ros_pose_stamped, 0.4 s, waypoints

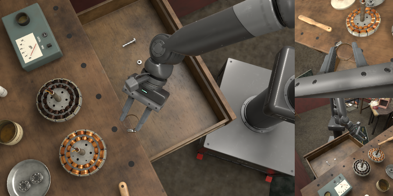R 355 -529 293, 78 -19 -59, -24 -97 -1, 40. Camera 492 -436 1132, -25 -8 -97, -31 95 0
pose: {position: {x: 0.3549, y: -0.5295, z: 0.2929}, orientation: {x: 0.886, y: -0.110, z: 0.447, w: 0.051}}
gripper: {position: 0.0401}

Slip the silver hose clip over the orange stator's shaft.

pose: {position: {x: 0.4453, y: -0.6346, z: 0.3786}, orientation: {x: 0.832, y: -0.321, z: 0.423, w: 0.161}}
gripper: {position: 0.0009}
